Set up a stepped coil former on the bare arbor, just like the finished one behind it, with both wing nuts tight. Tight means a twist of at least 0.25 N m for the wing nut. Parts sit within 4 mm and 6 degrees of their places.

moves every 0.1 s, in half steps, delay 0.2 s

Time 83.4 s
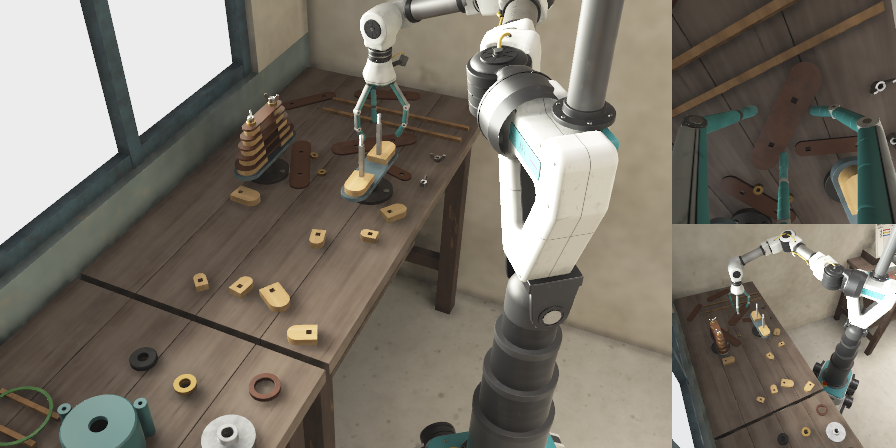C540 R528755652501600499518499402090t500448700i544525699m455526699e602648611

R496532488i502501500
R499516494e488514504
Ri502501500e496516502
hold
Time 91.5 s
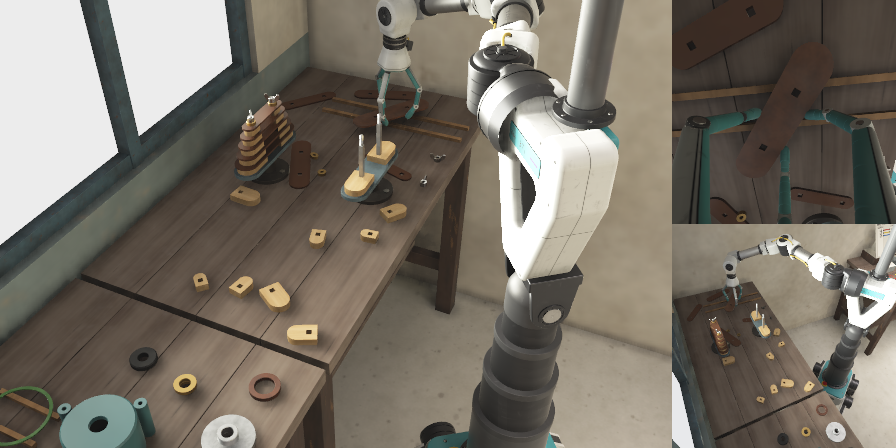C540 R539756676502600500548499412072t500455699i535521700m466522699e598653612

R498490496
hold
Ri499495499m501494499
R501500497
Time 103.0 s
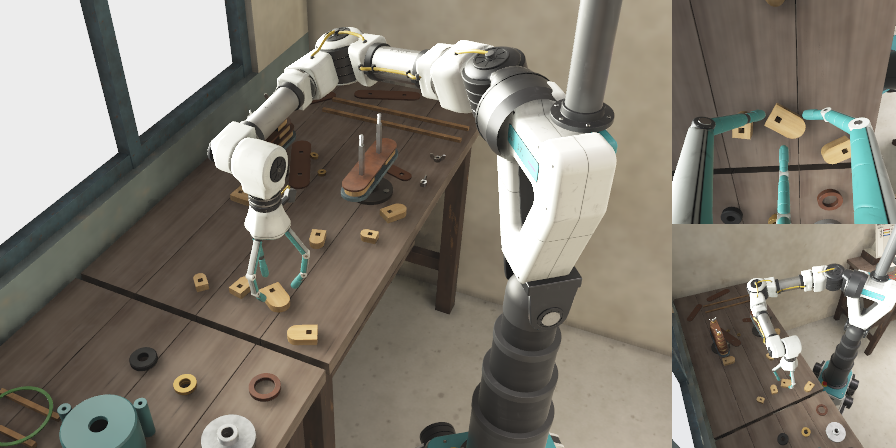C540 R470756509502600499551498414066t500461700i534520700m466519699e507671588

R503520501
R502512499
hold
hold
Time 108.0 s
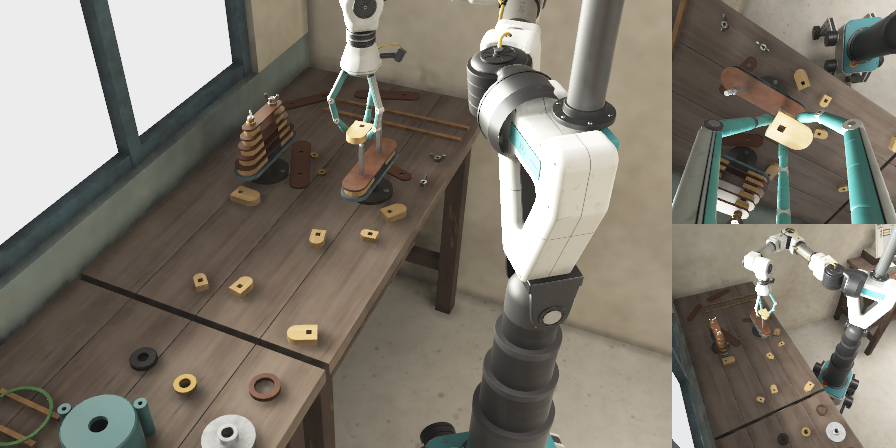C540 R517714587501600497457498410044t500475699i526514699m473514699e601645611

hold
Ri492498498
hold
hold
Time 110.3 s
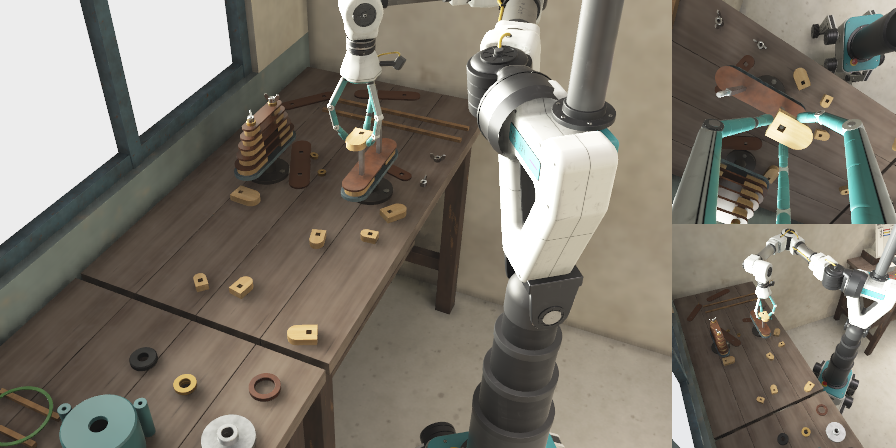C540 R517719587500600497456497410044t500475699i526514700m473515700e602646611

R501546497i492499498e496506500
R501562497e496508502
R499574498e490508503
R499576498e493506504
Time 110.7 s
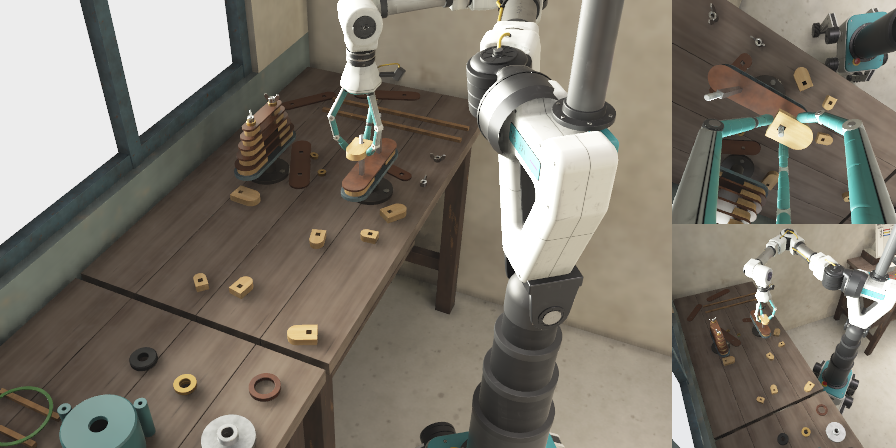C540 R517726587501600497456497410044t500475699i526514699m473515699e601646611

R501566497t500501500
R501550497
R501532497
R501518497i494499499m507498499
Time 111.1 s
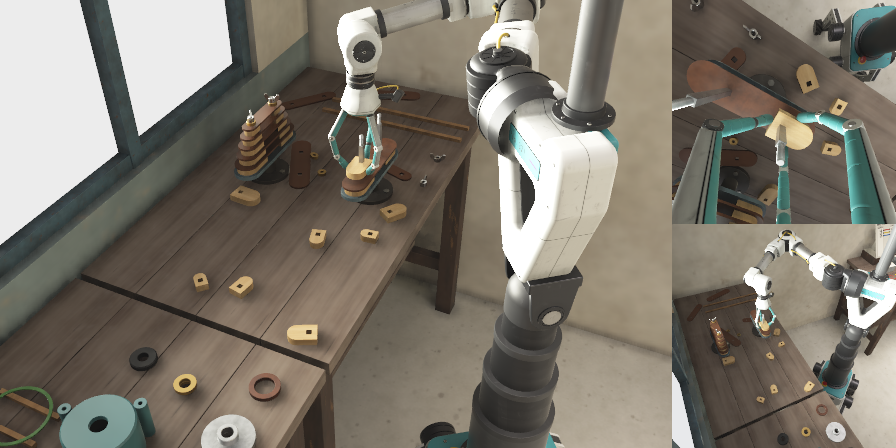C540 R516738587501600496456497410044t500475699i526515699m473515699e599647612

R501508497t500501500i498500500m502499500
R501504497t500499500i501500500m499500500
Ri501501500m499501500
Rt500498500i502501500m499502500
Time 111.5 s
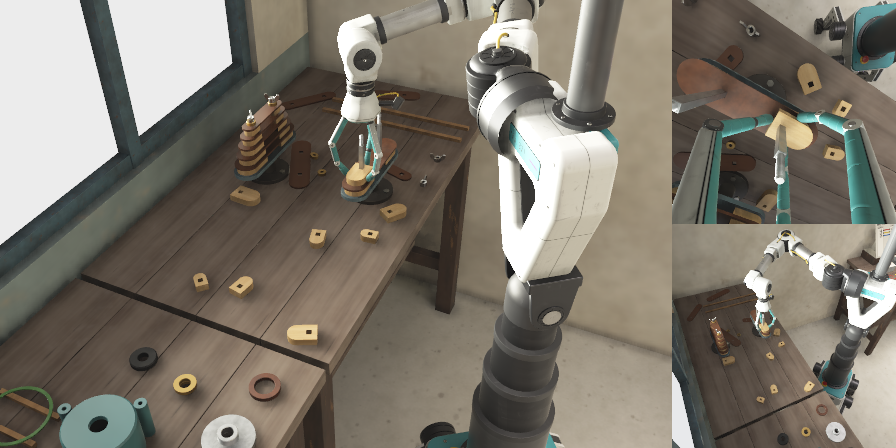C540 R516742587500600496456497410045t500474699i526515700m472515700e598647612

Rt500497500i502502500m498502500
Rt500492500i504503500m496503500
Rt500491500i505503500m495503500
Ri503502500m498502500
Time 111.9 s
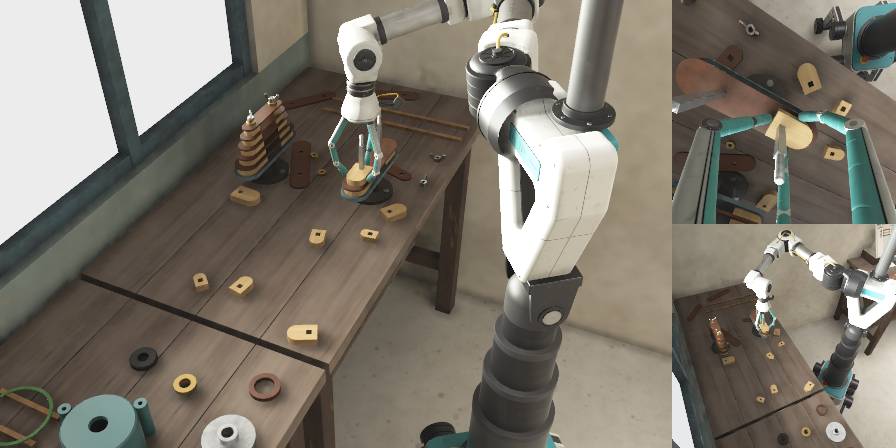C540 R516742587500600496456497410051t500471699i529516700m470517700e598647612

Rt500497500
hold
hold
R501492497
R501478497
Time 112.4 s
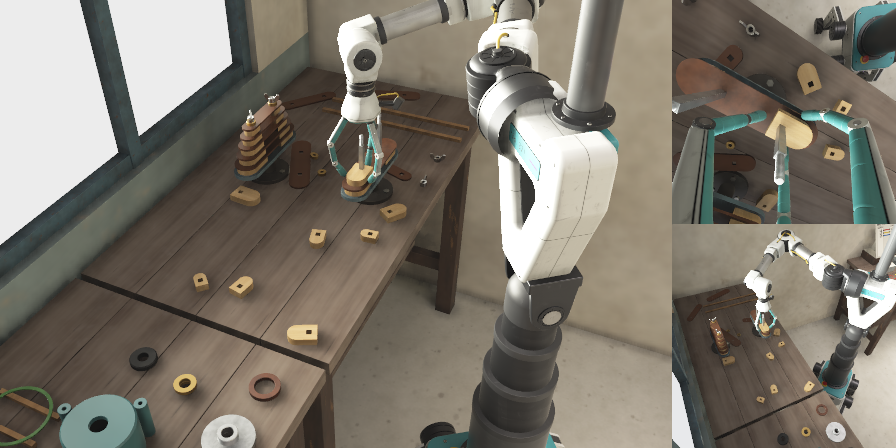C540 R516742587500600496456497410062t500463699i532518700m467519700e598647612

R498452496
R498426496e512500496
R499402498e513502496
R500392500e512500496
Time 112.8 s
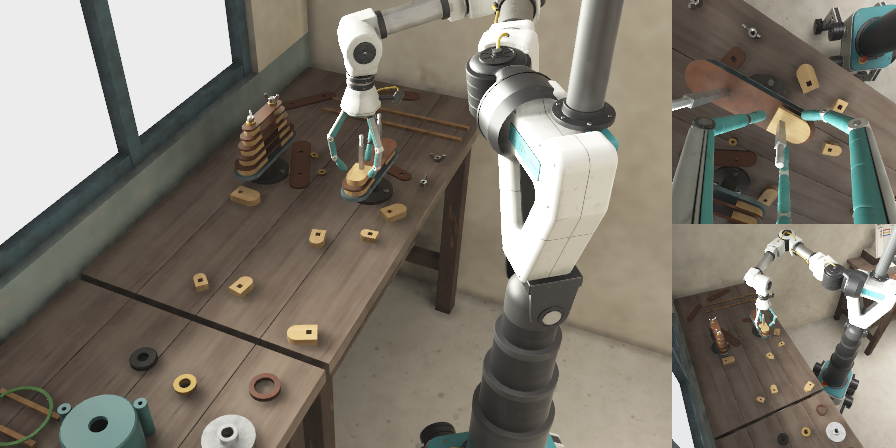C540 R516736587500600496456497410062t500463699i532518700m467519700e599646612

R501394502502498499500e504496498
R496404502504494498500e490496503
R482434500508484498500
R462462499514470497500
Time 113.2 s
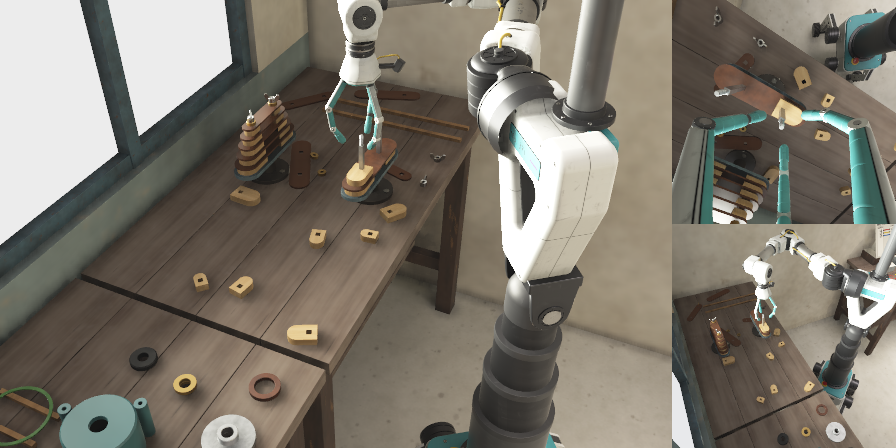C540 R516717587500600497456497410062t500463699i532518700m467519700e601646611

R438486497521454494500
R422496496527442491500t500502500i497499500m503498500
R413500496528436489500t500505500i496498500m505497500
R410502498529432486500i496497500
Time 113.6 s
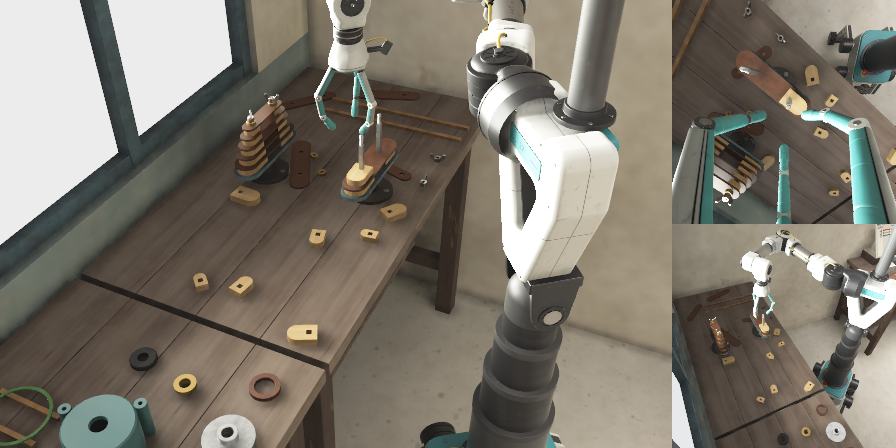C540 R508710588502600507476507403062t500463699i532518700m467519700e592645614

R409502500530432483500t500505500i496497500m505497500
R409504501530434480500t500505500i496497500m505497500
R408502499530434479500t500505500i495498500m505497500
R409504496530436474500t500505500i495498500m505497500
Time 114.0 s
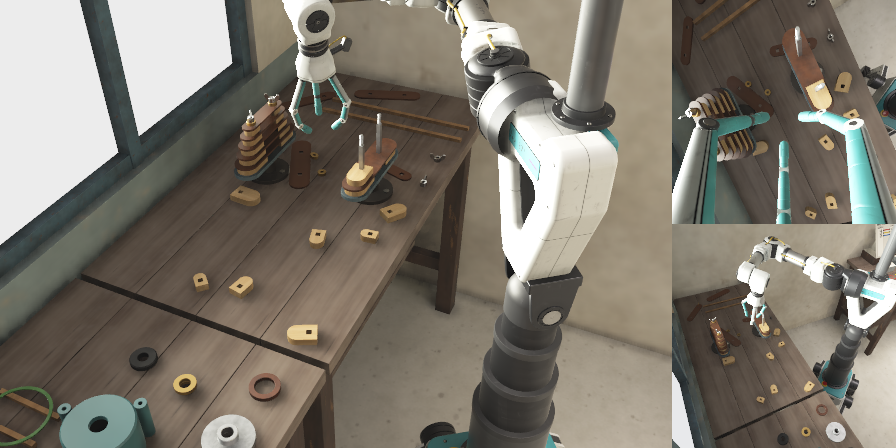C540 R492710590504597525518524405049t500469699i527515700m474515700e568647615

R411510495531436472500t500505500i495498500m505497500
R413526496529440468500t500505500i496497500m505497500e393526468
R420554501527444469500t500504500i496497500m505497500e411524468
R430582503523452471500t500504500i496497500m505497500e424522468
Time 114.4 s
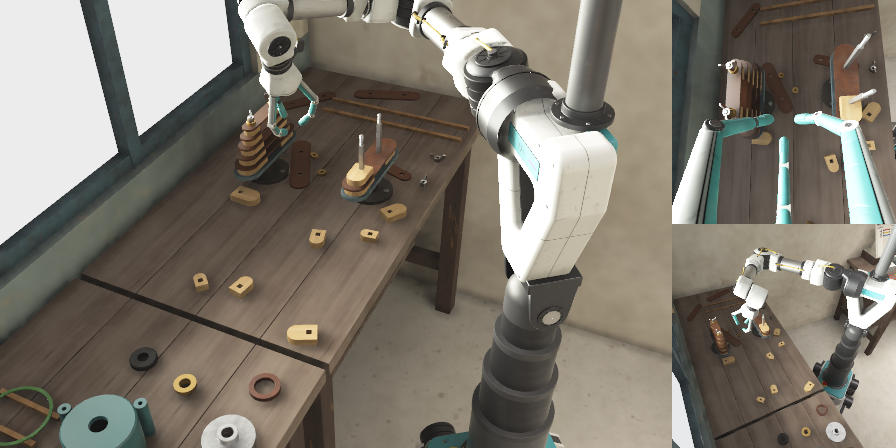C540 R475710591506590544558533426035t500476699i521512700m480511700e545653612

R452604502518464478500t500504500i496498500m505497500
R471612501511478486500t500504500i496498500m505497500
R491616500506488495500t500504500i496498500m505497500
R500614500t500504500i496498500m505497500
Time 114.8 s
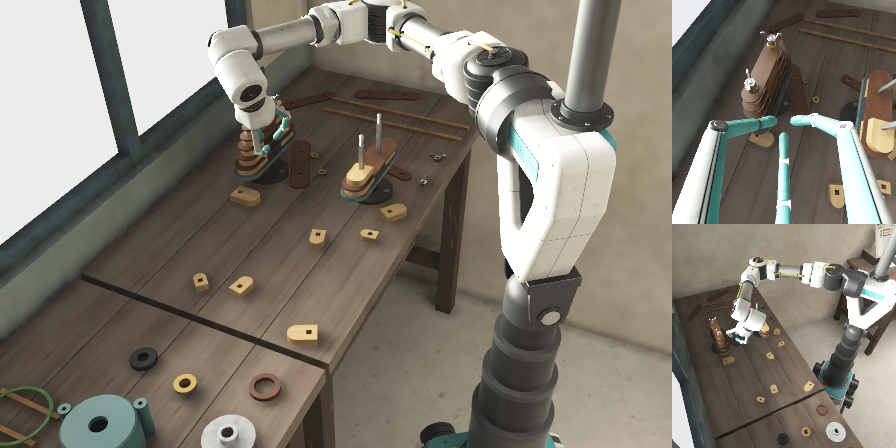C540 R462724593508582557581529449022t500481699i516509699m487508700e529657605

R504610498t500504500i496498500m505497500
R504600498t500504500i496498500m505497500
R504576498t500504500i496497500m505497500
R503548496t500504500i496497500m504498500
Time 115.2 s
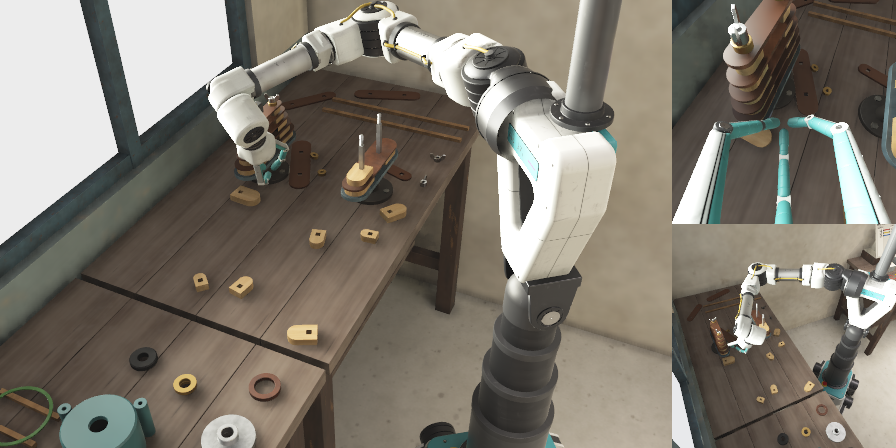C540 R461745593507580559583528452010t500487699i511506699m493504700e526663603

Rt500504500i496497500
R504508498t500504500i495498500
Rt500505500i495498499
Rt500505500i495498499m502499499
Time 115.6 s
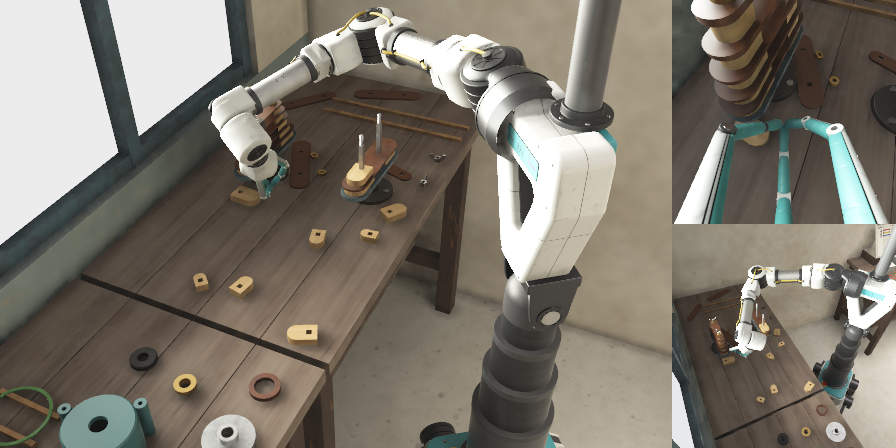C540 R461753593507580559583528452001t500492699i507503700m496502700e524666601

Rt500503499i495497498m505497498
Rt500506497i490494496m510494496
hold
hold
Rt500506498
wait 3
R504498498
hold
hold
R502500499
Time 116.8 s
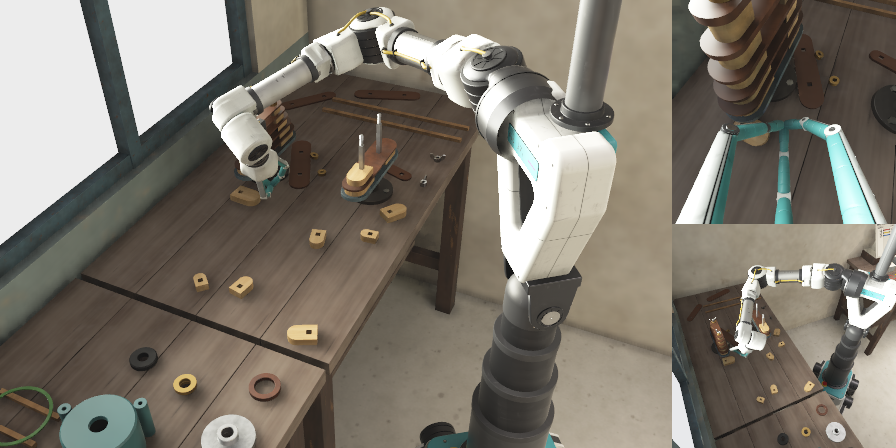C540 R462753593506580559583528452000t500494699i505503700m496502700e525666602

hold
R502496499
R502488499
R502466499
R502438499
R501412497
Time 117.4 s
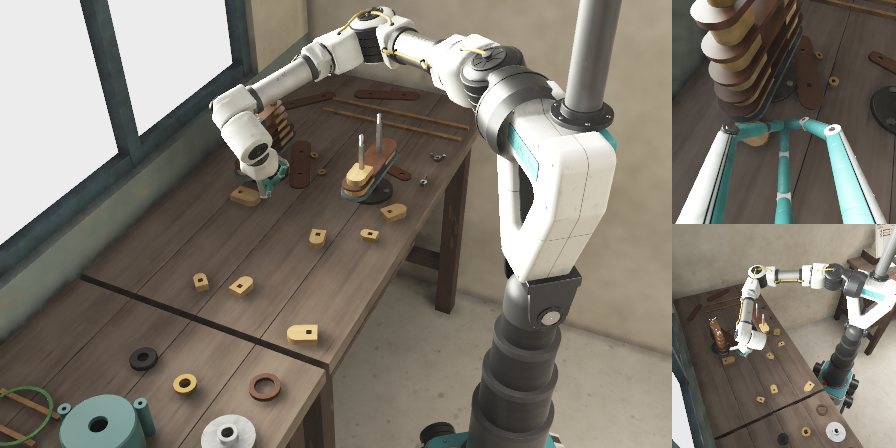C540 R462752593506580559583529452000t500494699i505503700m496502700e525666602

R503396496
R503390496
R499388498498502501500
R487390504493506504500
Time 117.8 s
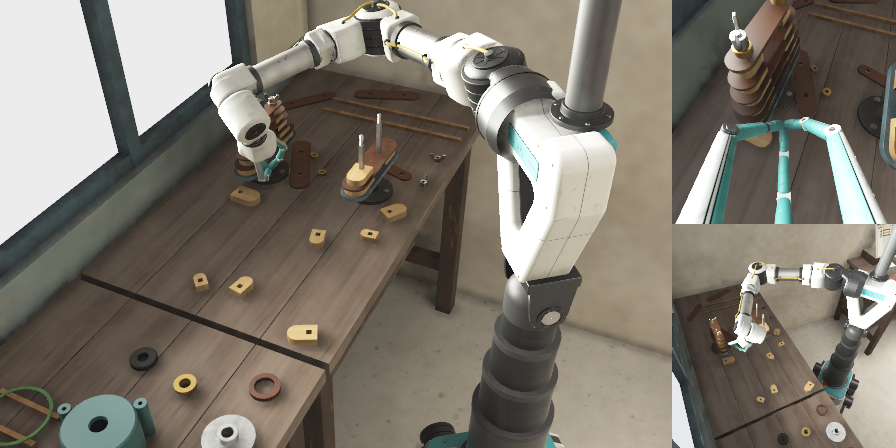C540 R462738593506581559583529452000t500494699i505503700m496502700e527662604

R470392515487512509500e504466504
R449408527478522513500t500502499i494497497m506497497e501472502
R427434538467532519500t500488500i508505499m491505499
R412464543459538520500t500472501i524514500m475514500
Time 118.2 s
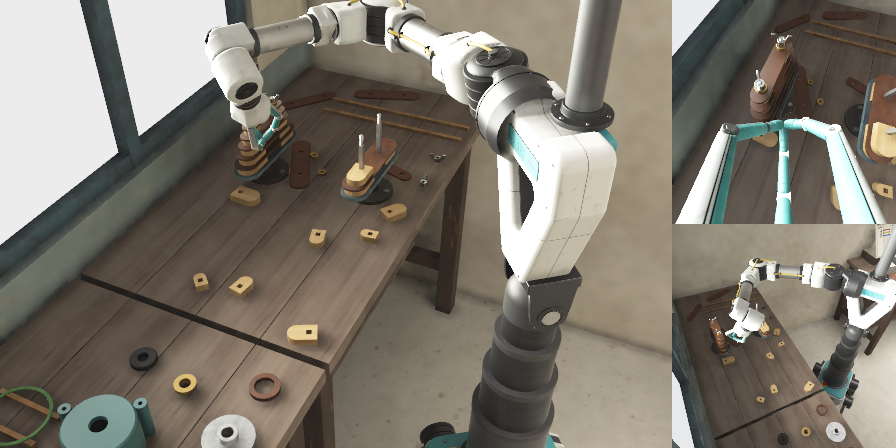C540 R459719594506583555581528449000t500494699i505503700m496502700e529657605

R404486550455544522500t500469500i528517500m471517500
R400512551454546520500t500481500
R397540553455546518500
R401570549458544514500
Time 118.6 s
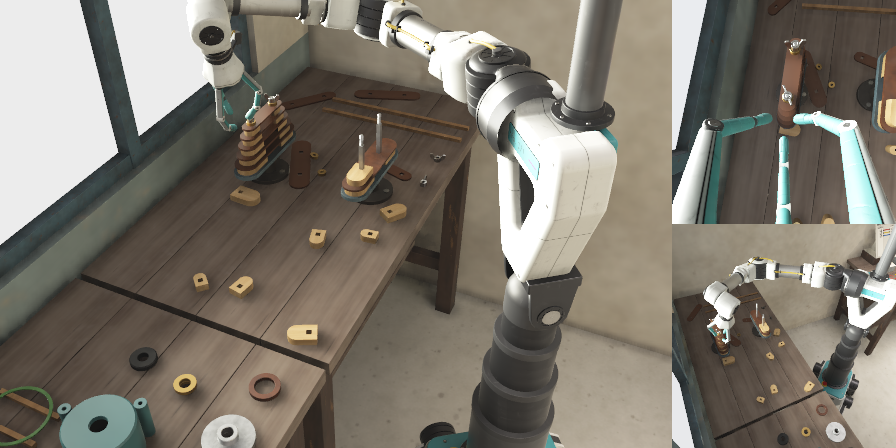C540 R444711600506594532564521426049t500467700i526515700m474515700e525655603

R412590543461540511500
R433602535468534507500
R456610524479524506500
R476610514489514505500
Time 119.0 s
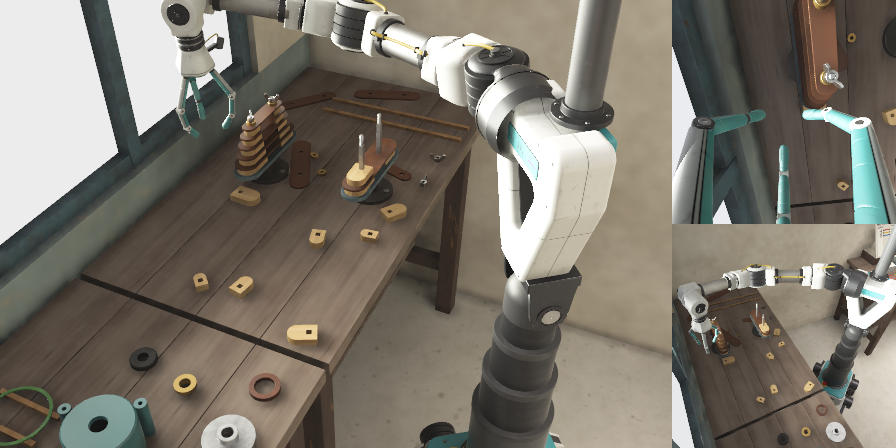C540 R426721606504600503539501408066t500461700i534520699m466520699e513658595

R492608506497506504500
R501592502
R504564498
R505536497
